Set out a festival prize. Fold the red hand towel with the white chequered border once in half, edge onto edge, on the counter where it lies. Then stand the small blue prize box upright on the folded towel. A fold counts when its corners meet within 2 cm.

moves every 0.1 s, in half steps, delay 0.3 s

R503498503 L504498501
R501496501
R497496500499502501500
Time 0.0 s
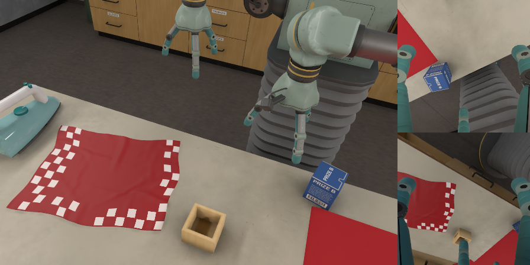C543 R500605440500600500593500462142t500418647i571541647m429541647e476530504 L554614376500600500407500538142t500582647i571459647m429459647e623558362

R489494497497504500500
R477492498494506500500
R466488495493508502500
R455486495490512502500
R445484497489514503500
R434484500487516502500
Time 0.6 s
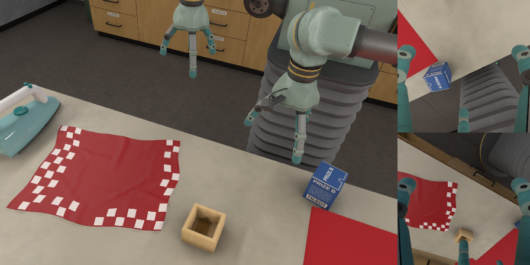C543 R498604439500600499592499460142t500418647i571541647m429541647e476531505 L554614376500600500407500538142t500582647i571459647m429459647e623558362

R422486503487518502500
R414488506487520502500
R408494509486522500500
R404498513487522499500e489556534
R401506519489522497500e486564531
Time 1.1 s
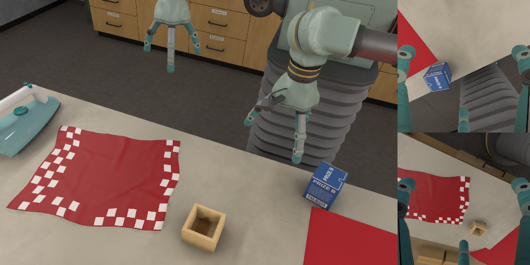C543 R485602438499599490587496451142t500418647i571541647m429541647e475537513 L554614376500600500407500537142t500582647i571459647m429459647e623558362

R400514523489522497500e485570524
R401522524490520496500e485572519 L501496501
R406532523493520496500e483576509
R410542518496518493500e480578495
R417550514498516493500e479578485
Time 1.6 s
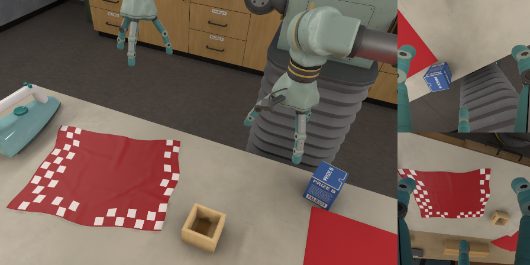C543 R463602440499598480578489438142t500418647i571541647m429541647e473549522 L554614376500600500407500537142t500582647i571459647m429459647e623558362

R424554510500512492500e477580475
R432558504501510493500e477572466
R439558497504506493500e478568454
R448554491506504494500e478560445
R454550484508502494500e479552438 Le497500503
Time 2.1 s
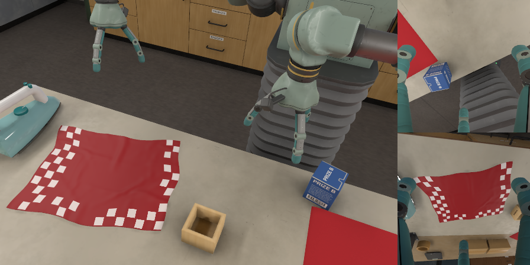C543 R442612444502597476568482429142t500418647i571541647m429541647e469566522 L553614376500600500407500537142t500582647i571459647m429459647e623558362

R459542479510500496500e481542434
R461534474510498498500e480530425
R466524472513498501500e482520424
R470516474513498501500e486508428
R471504475513498504500e487502427
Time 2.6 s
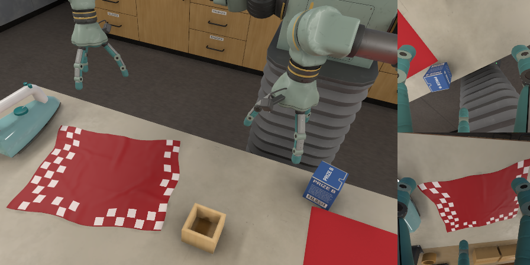C543 R430624441507598480565481426142t500418647i571541647m429541647e465577511 L553614376500600500407500538142t500582647i571459647m429459647e623558362

R473494476511496505500e489492431
R476486479511496505500e493488435
R477482483511498505500e496486441
R480478486510498507500e496484446
R483476489510500507500e499480452 Le496500501
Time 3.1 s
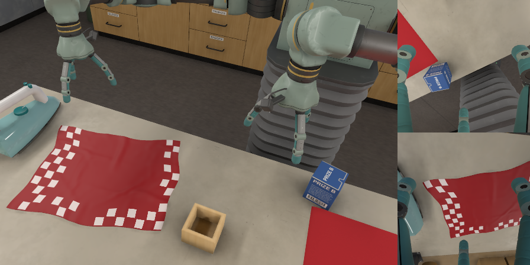C543 R422628435506599490566488426142t500418647i571541647m429541647e462579497 L553614376500600500407500537142t500582647i571459647m429459647e623558362

R486474492507500507500
R489476495506500506500
R491480497504500504500
R494484497
R497488500503500503500
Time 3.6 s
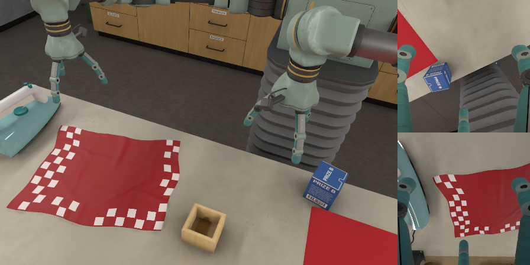C543 R417624432502600497568497426142t500418647i571541647m429541647e462575487 L553614376500600500407500538142t500582647i571459647m429459647e623558362

hold
hold
hold
hold
hold
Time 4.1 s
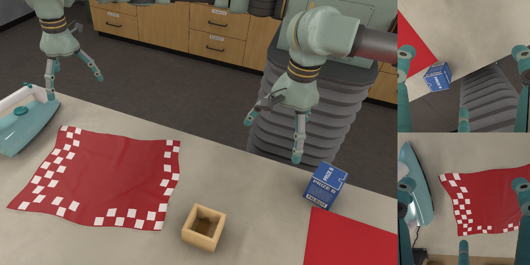C543 R414622432500600500568500426142t500418647i571541647m429541647e462573484 L553614376500600500407500538142t500582647i571459647m429459647e623558362

R507494501
R509494503
hold
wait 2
R496502501499500501500t500507500i494497500m506497500 L489500511500512506500t500493500i494503500m506503500
R484508502497500506500t500512500i490494500m510494500 L472502523499524510500t500488500i489506500m511506500
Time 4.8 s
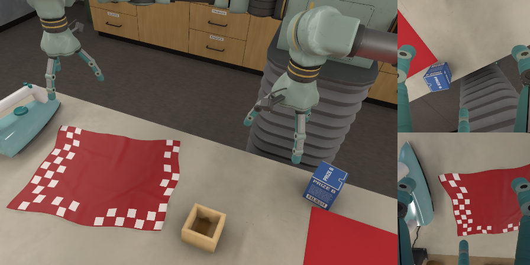C543 R415621432500600500568500427142t500418647i571541647m429541647e462573484 L553614376500600500407500538142t500582647i571459647m429459647e623558362

R479518502497500509500t500511500i490494500m510494500 L457504533500534514500t500489500i490506500m510506500
R477524500497500509500t500509499i491495499m509495499 L448506536499540516500t500491500i491506500m509506500
R480530500497500506500t500506500i491495500m509495500 L445508539497542517500t500494500i491506500m509506500
R483530500497500506500t500505500i490495500m510495500 L444510538496542518500t500495500i490506500m510506500
R486532500497500506500t500506500i490494500m510494500 L444512541496542518500t500495500i490505500m510505500
R489534500499500507500t500507500i490494500m510494500 L445514539496542518500t500493500i490505500m510505500e462532513
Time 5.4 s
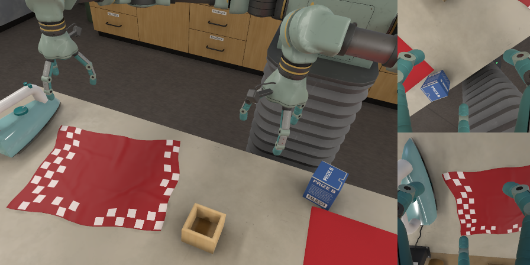C543 R411625432496600499568502426122t500431647i559534647m441534647e462575484 L547615381493600501416494553122t500569647i560466647m440466647e619559363

R490534502497500506500t500508500i490494500m510494500 L444516541493542518500t500492500i490505500m510505500
R492534500497500506500t500508500i490494500m510494500 L444518538493542518500t500492500i490506500m510506500
R493534502497500506500t500508500i490494500m510494500 L443520539490542519500t500492500i490506500m510506500
R493536502t500508500i490494500m510494500 L444522541490540519500t500492500i490506500m510506500
R493536502499500504500t500508500i490494500m510494500 L445524539490540519500t500491500i489506500m511506500
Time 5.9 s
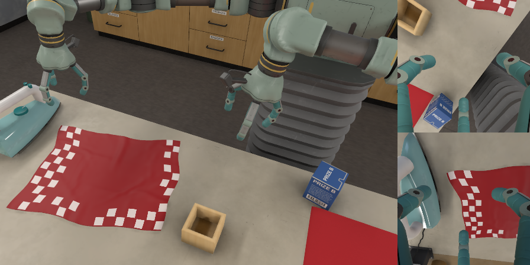C543 R407633431492600497568503427093t500441647i545526647m455526647e462579484 L533618389480598502438486578094t500559647i545474647m455474647e612564366

R493536502t500511500i489494500m511494500 L445526539489540520500t500491500i489506500m511506500
R493536502499500504500t500512500i491495500m509495500 L445528536488540519500t500488500i491506500m509506500
R494536500t500512500i495497500m505497500 L447530538486540517500t500488500i495503500m505503500
R496536501t500512500i497498500m503498500 L447532538485540519500t500487500i497502500m503502500
R496536501499500501500t500503499i495497498m505497498 L448534536485538519500t500497499i497501499m503501499
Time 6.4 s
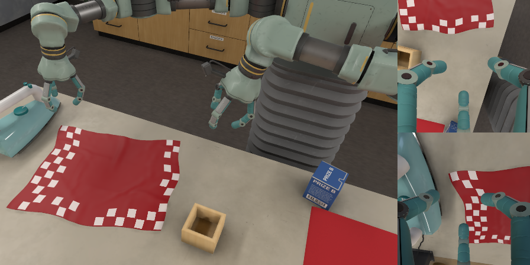C543 R404641431489599496568504427062t500454647i531518647m469518647e462582483 L519623398468595503468486594062t500547647i530482647m470482647e604570370

R496536501t500511496i484491493m516491493 L450536538482538519500t500493498i489506496m511506496
R497536503500500503500t500503500i499499500m501499500 L452538535482538519500t500496500i499500500m501500500
R497536503500500503500t500510498i491495497m509495497 L454542533480538517500t500493499i494504498m506504498e467546529
R497536503t500498502i508505503m492505503 L455544532480538517500t500487496i488507494m512507494
R499536501499500501500t500500501 L458548532479538516500t500499500i504498501m496498501
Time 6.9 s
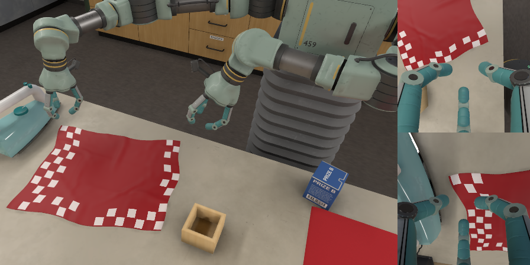C543 R402650431488599495568505426037t500468646i521512645m479512645e463586482 L507631406456590504499495600041t500533646i523487646m478487646e597577374

R499536501 L459548530479538516500
R499534501 L462552527478536515500
R500532503 L466556526476536513500
R500524503 L472560523475536512500
R501518501 L478564520475536512500
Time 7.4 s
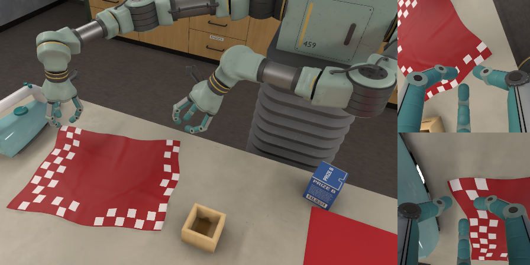C543 R401659431487599495568505426038t500472646i523513646m477513646e463591479 L496642412447585505528512595031t500525645i519489645m481489645e591586380

L483564514476534510500
L489560511479532507500
R506496503 L496550507482526505500
L500540506486520503500
L503524503490512502500
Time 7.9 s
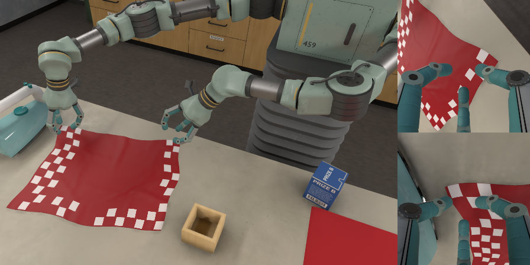C543 R400665431487599495568505426039t500472646i524514646m476514646e464594476 L489656417441581505550532580040t500528646i524486646m476486646e587594386

hold
hold
hold
hold
hold
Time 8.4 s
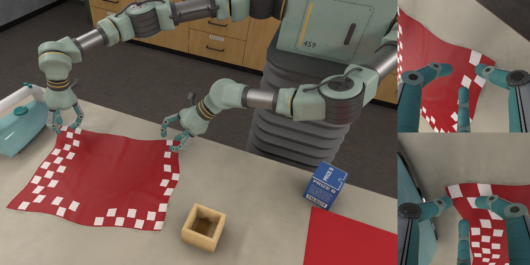C543 R400666431487599495568505427039t500472646i524514646m476514646e464594476 L487664418440580505560541569040t500528646i524486646m476486646e586598388

L506496503
L507494504
hold
hold
L504496501
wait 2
R503512500 L500512503
R503526500 L496526504500500503500
R503532500 L496534504
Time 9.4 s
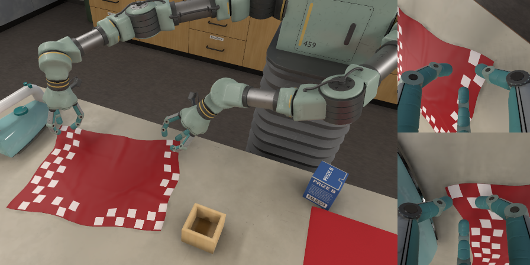C543 R400666431487599495568505426039t500472646i524514646m476514646e464594476 L488664418440580505560541569040t500528646i524486646m476486646e586598388

R506526503 L500530503
R513516507500502497500i501500501 L510516498499502496500
R523514511503504491500 L521514493494502489500t500503502
R534514514507508484500i505502503 L529510487491504480500t500507503
R546514516510510479500i509503504 L537508485490506476500t500509504e490476502
